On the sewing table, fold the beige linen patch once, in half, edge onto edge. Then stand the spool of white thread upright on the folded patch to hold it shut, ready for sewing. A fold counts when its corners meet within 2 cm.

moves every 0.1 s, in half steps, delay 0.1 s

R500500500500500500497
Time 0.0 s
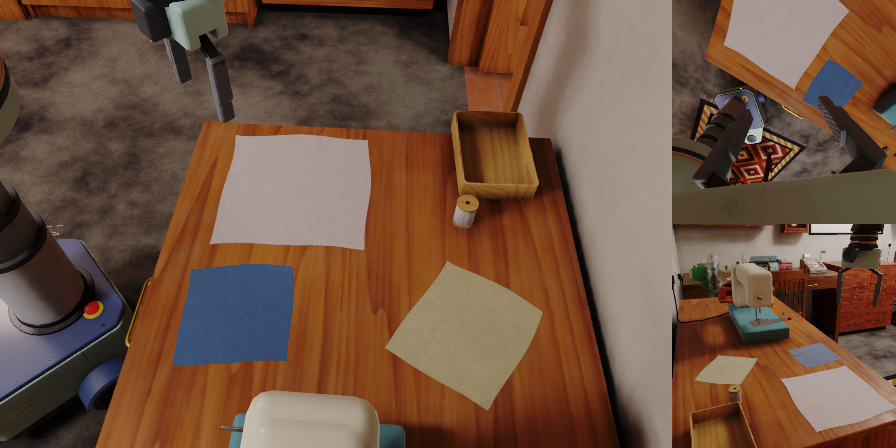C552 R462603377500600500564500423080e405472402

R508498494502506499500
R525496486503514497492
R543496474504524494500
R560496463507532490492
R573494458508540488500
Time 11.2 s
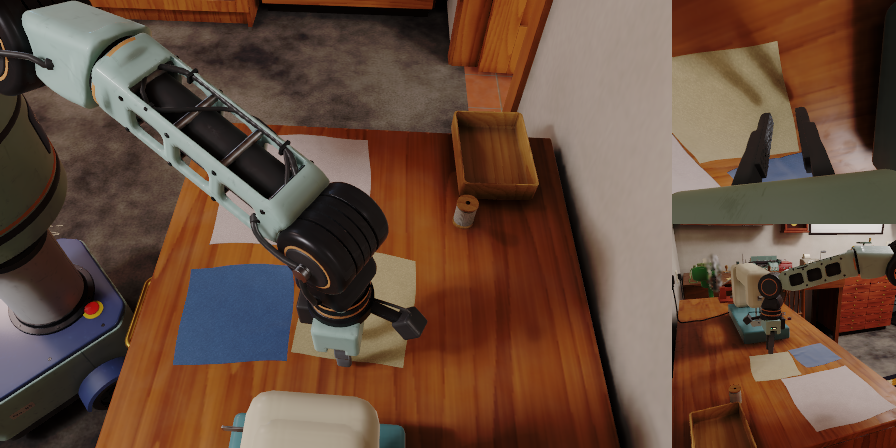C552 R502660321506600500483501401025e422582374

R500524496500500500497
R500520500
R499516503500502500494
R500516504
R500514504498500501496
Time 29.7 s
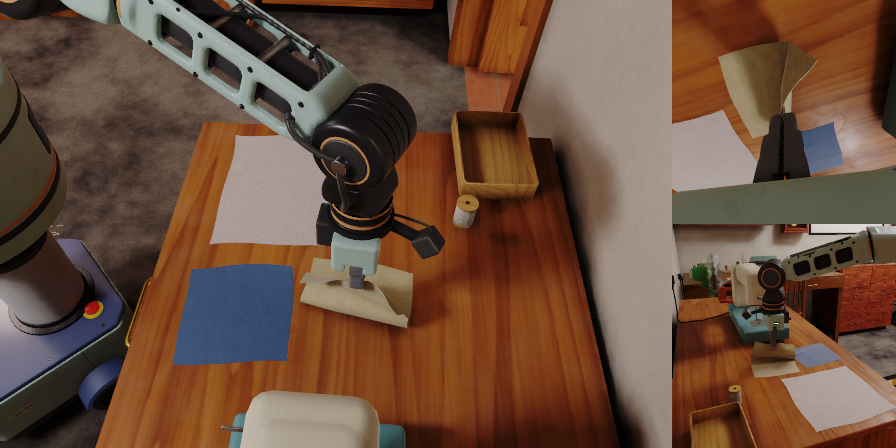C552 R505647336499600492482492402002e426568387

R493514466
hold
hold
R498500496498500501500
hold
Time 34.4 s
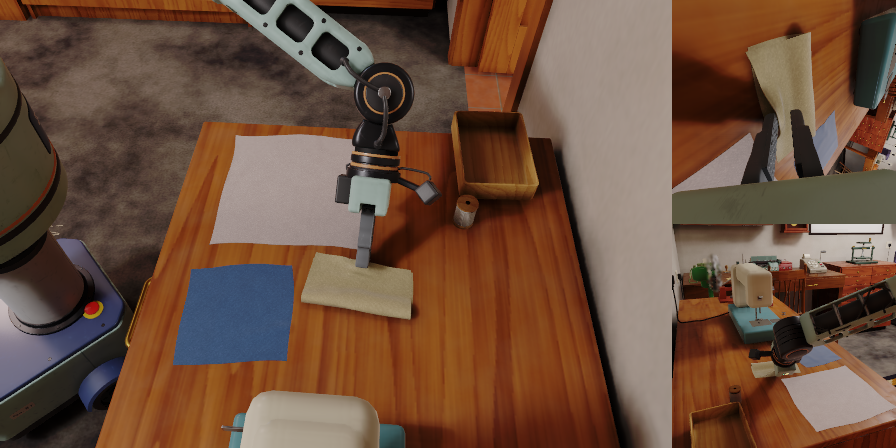C552 R507657349488574434487433427015e435578426

R504470522549500491508
R502466519550500490500
R502466514553500491509
R504466514553500491500
R502468510551500492509
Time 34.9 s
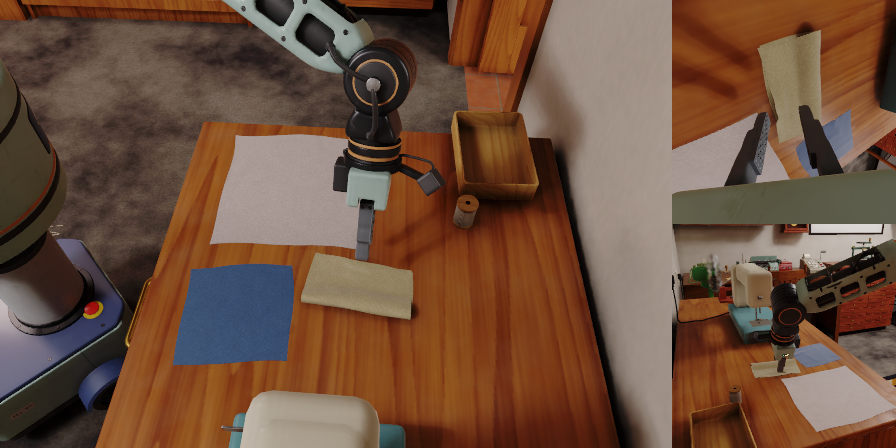C552 R508652353493592461484461410037e431565414

R502468508550500490500
R503472507545500492504
R502478504539500493500
R502484504527500496500
R500492504516500497500
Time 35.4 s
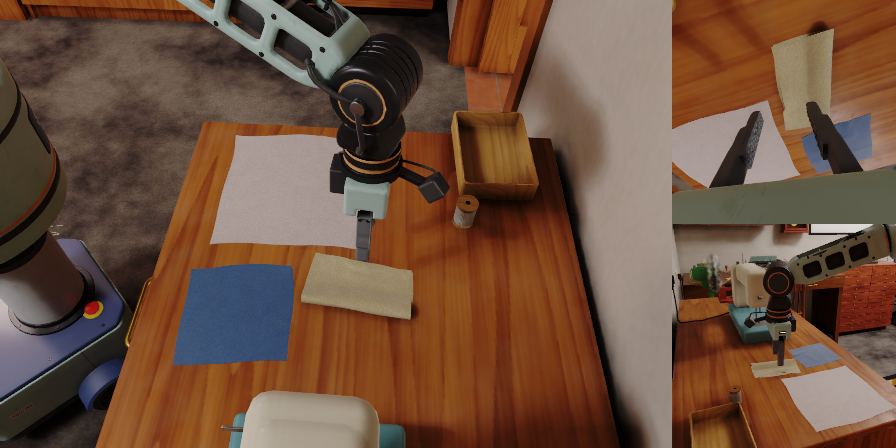C552 R509646355499600495483495402050e427561397

hold
hold
hold
hold
R519498509498500492500
R545496521497498484497
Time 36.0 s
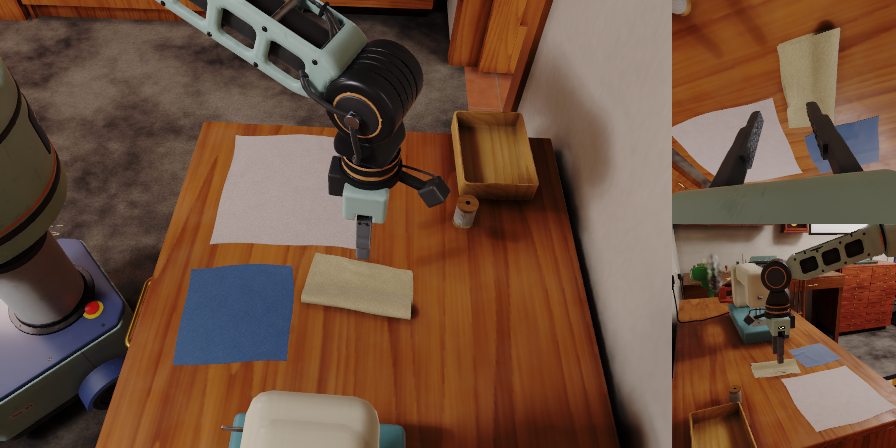C552 R509645355500600500482500402050e427561396

R578494537495496474500
R603492547495496465500
R620490555494496459500
R628488558494496454500
R626488559494496454500
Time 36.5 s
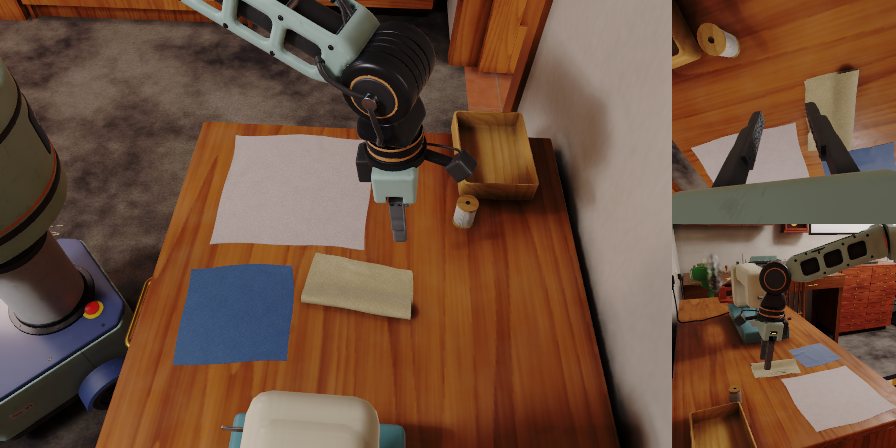C552 R524644362517598497484500401047e428563399

R617490554493496457497
R597490543495496465500
R575492534496496473500
R548494522498498481500
hold
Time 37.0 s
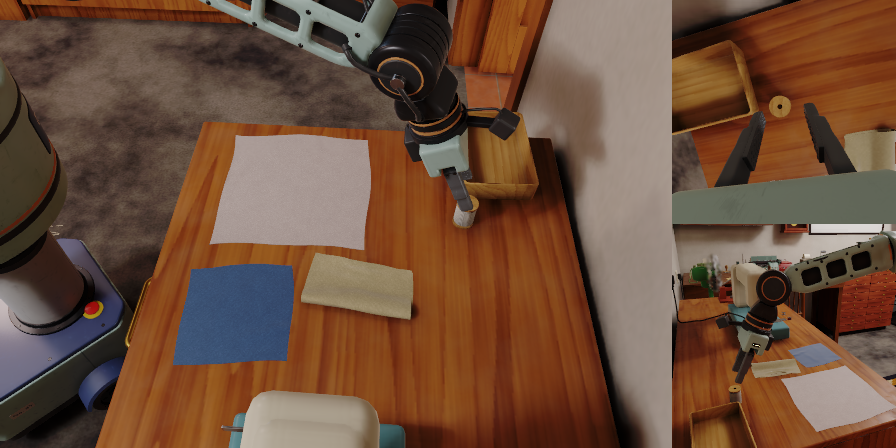C552 R547642373544590494488500401044e432572403

hold
hold
hold
hold
R500520496
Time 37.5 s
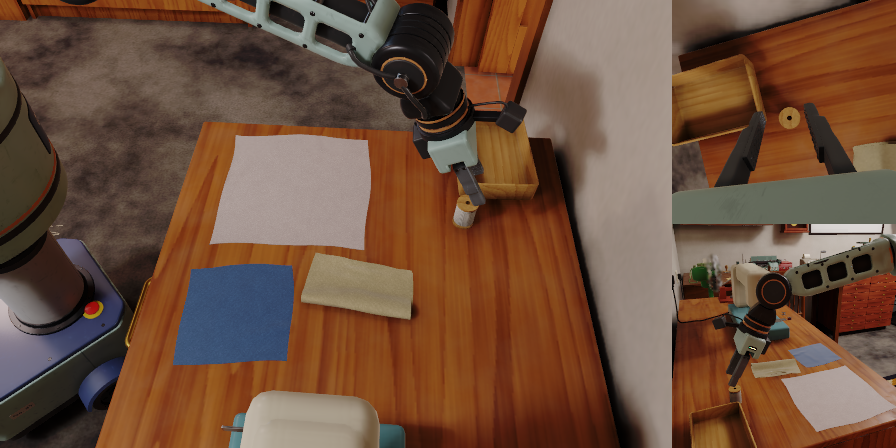C552 R549642373547588494488500401044e432572404

R499540494
R499560494
R499562494
R499558498
R501548502500498500500
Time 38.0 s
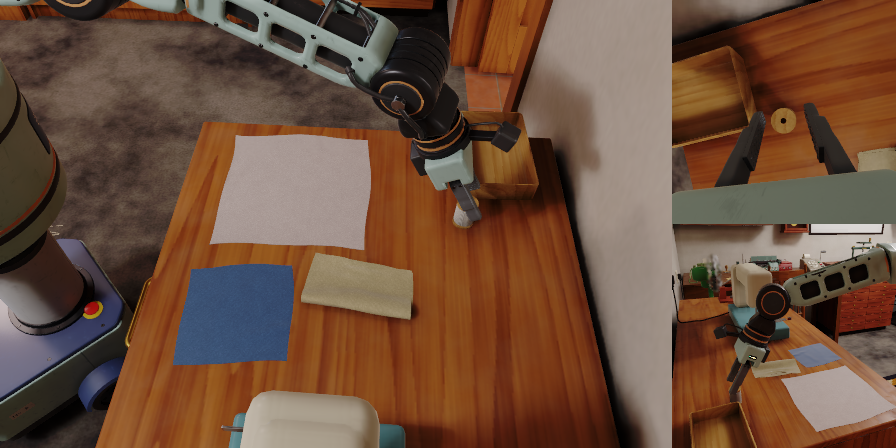C552 R549651372547588494487500401044e432578402

R499532503
R502516504
hold
R500500500500500500481
R498498496
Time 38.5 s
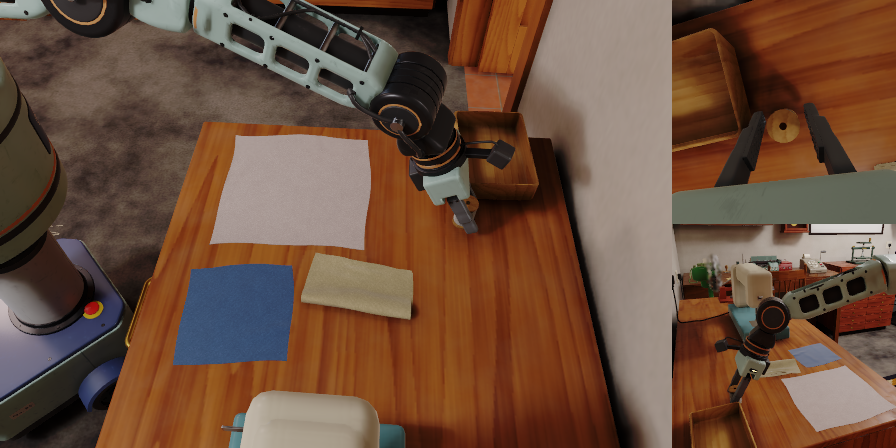C552 R549656373547588494488500401044e433581402

hold
R499498498
hold
hold
R500500500500500500495
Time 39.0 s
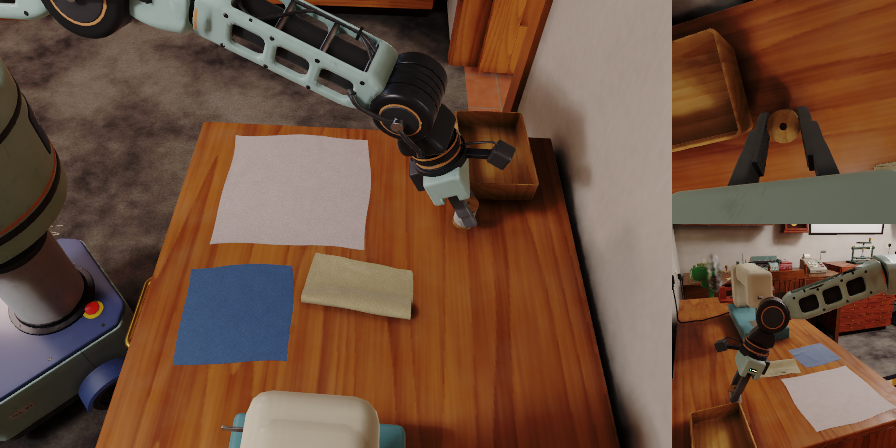C552 R549656372547588494488500401029e433581402

R500496500
R498480501
R497462497
R482446489
R461442474
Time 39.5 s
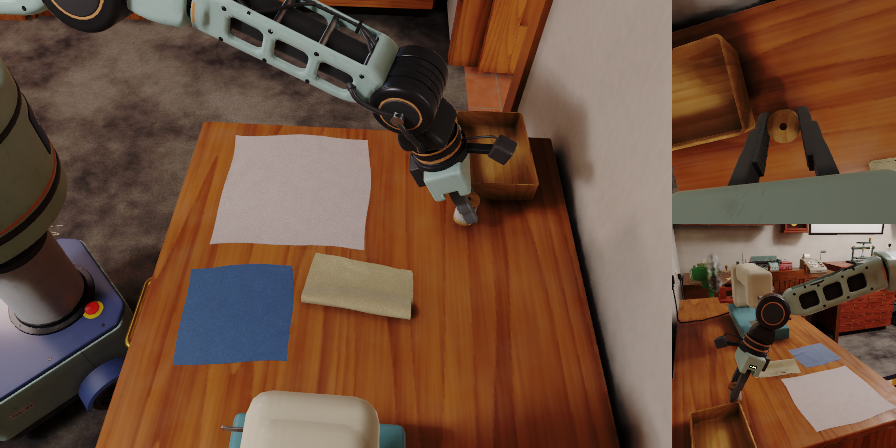C552 R548652372547588494488500401029e432577402

R435456455
R411474442e464380484
R398492432
R393500430
R390500429
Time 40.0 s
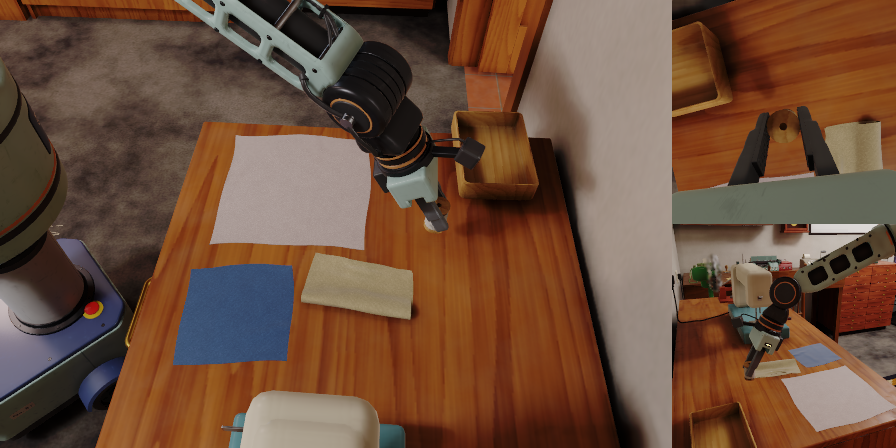C552 R534647362547588494488500401029e427558400

R390502429
R397502435
R409504441
R437516459
R461524474
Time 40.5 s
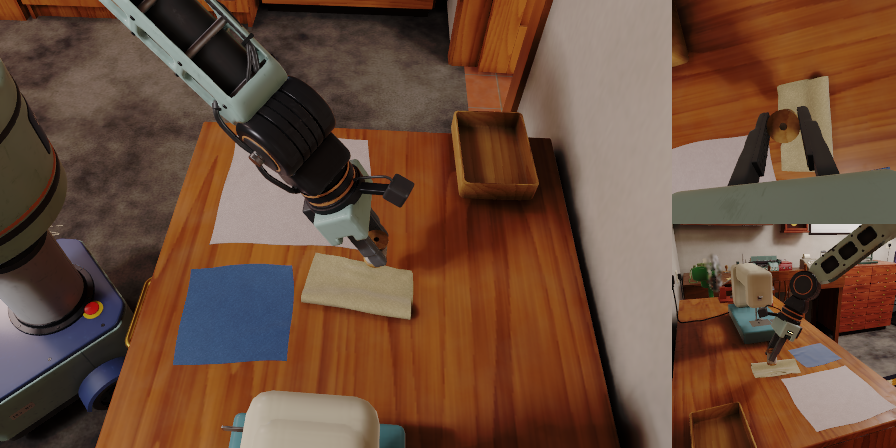C552 R514648350547588494488500401029e416543390

R483522486
hold
hold
hold
R499500503
hold
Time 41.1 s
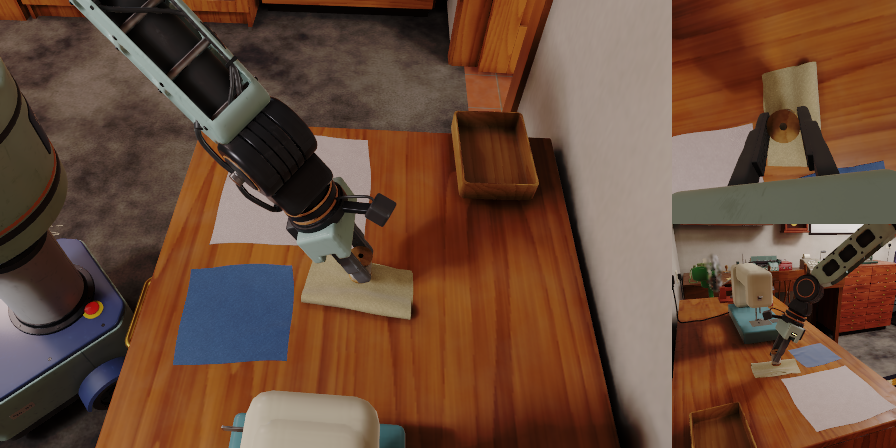C552 R511651347547588494488500401029e415542386

hold
R500498500
R500504500
R501516502
R501526502
R501528502
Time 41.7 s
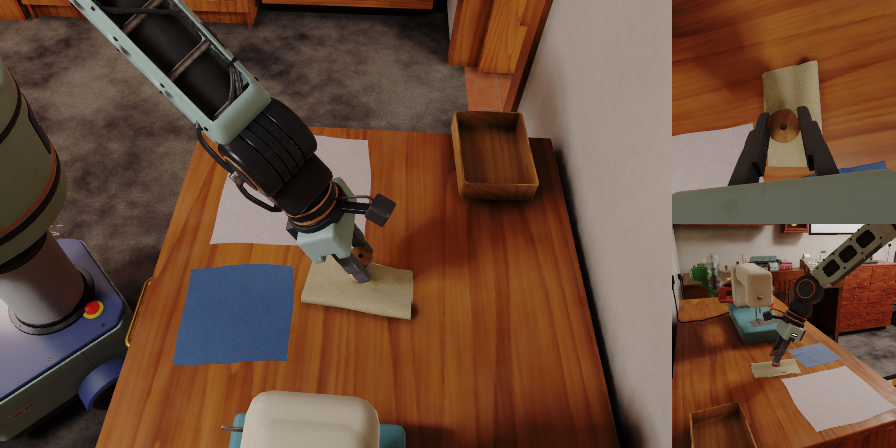C552 R511652347547588494488500401029e415543386

R500520500
hold
hold
hold
hold
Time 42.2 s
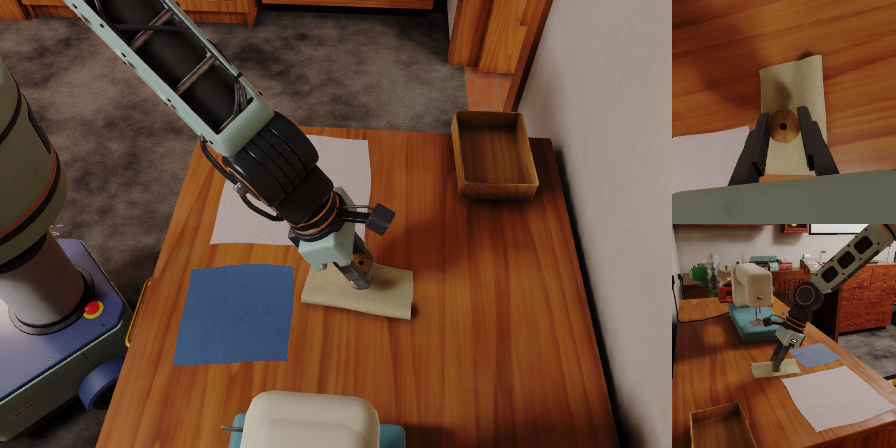C552 R511656347547588494488500401029e416545385

R498500501500500500519
hold
hold
hold
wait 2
R499488498
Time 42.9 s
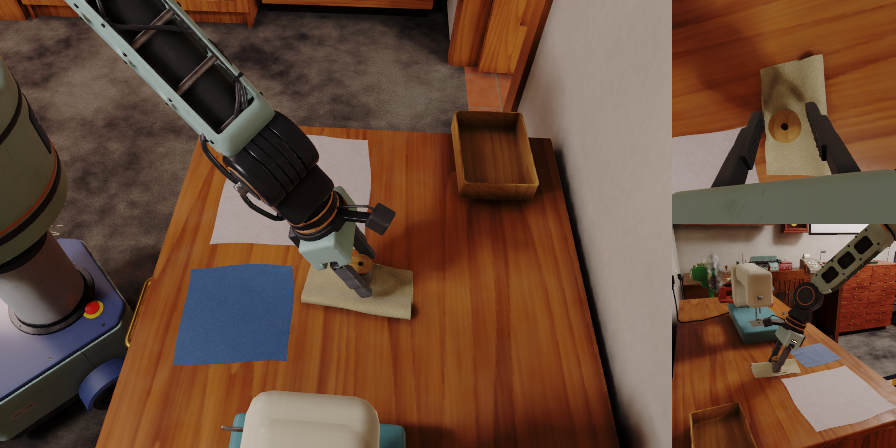C552 R511656348546588494488500401048e416545385

R500470500
R499444503
R496420502
R480408505
R454406506
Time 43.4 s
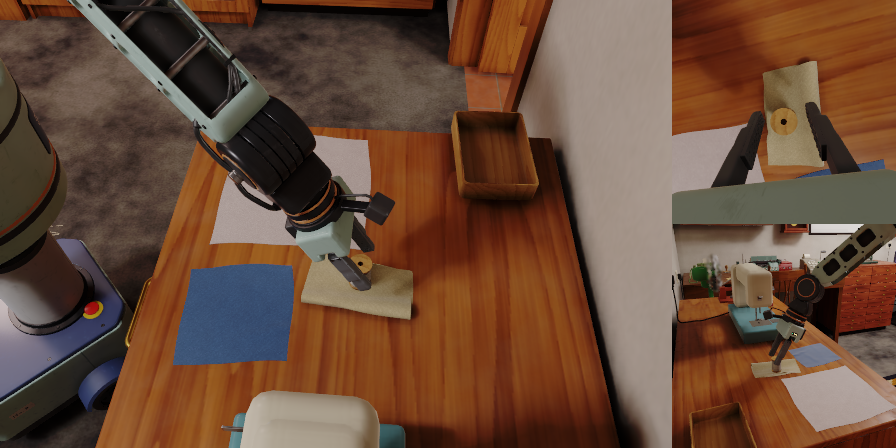C552 R510649347547588494488500401048e414541387

R431414508
R421428506
R426444506
R439458506
R457472507
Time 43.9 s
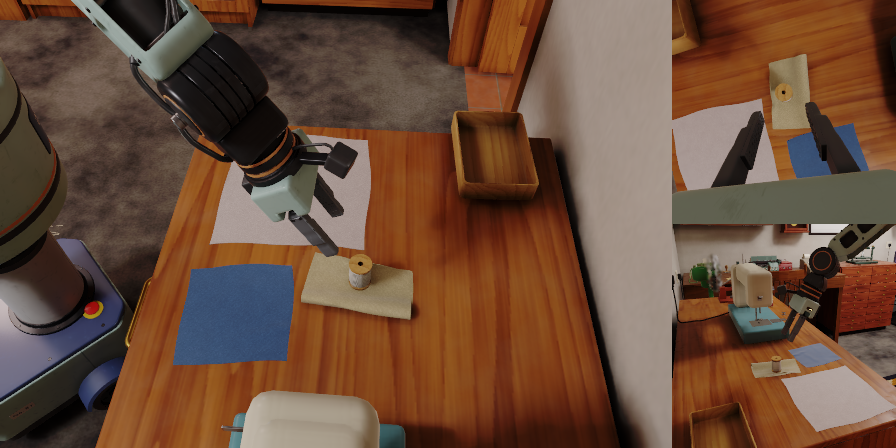C552 R497632349547588494488500401048e401523390

R475484503
hold
hold
hold
hold
hold
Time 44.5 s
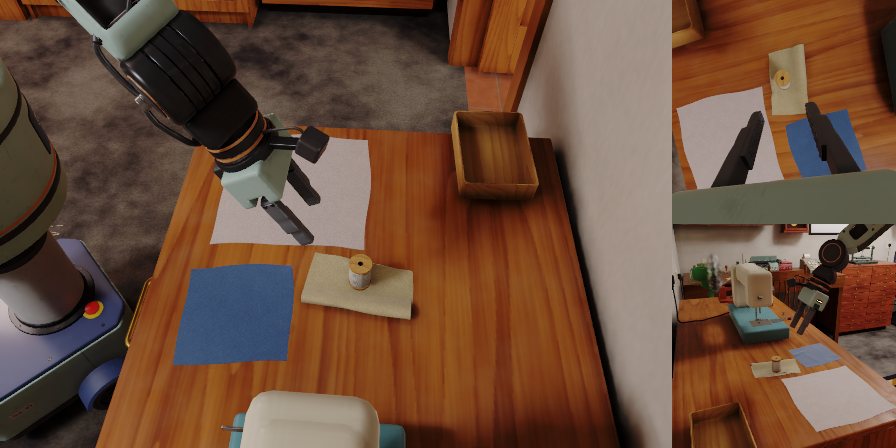C552 R493629349547588494488500401048e398520390

hold
hold
hold
hold
hold
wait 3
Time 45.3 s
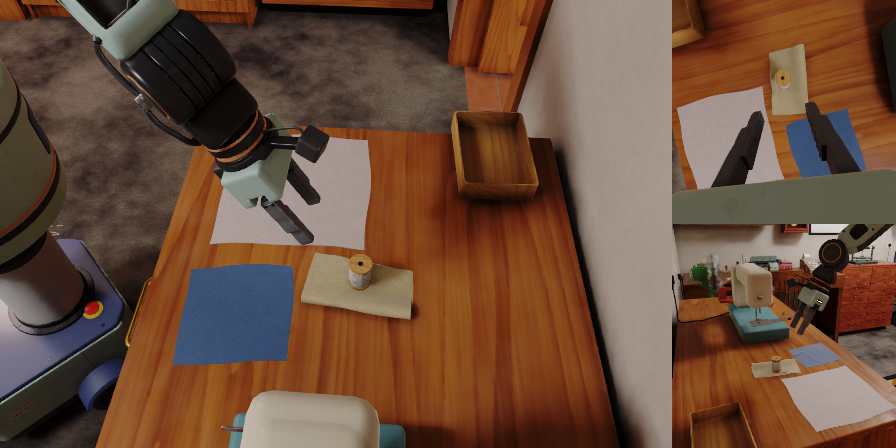C552 R493629350547588495488500401048e398520390

hold
hold
hold
hold
hold
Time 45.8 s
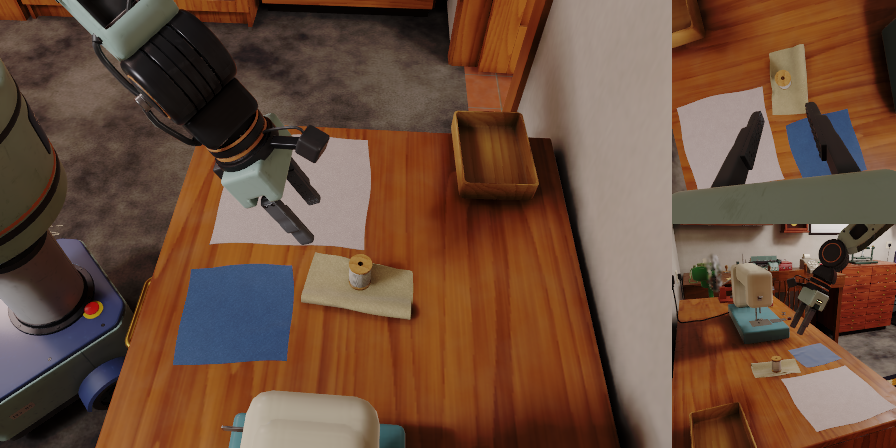C552 R493629350547588495488500401048e398520390

done
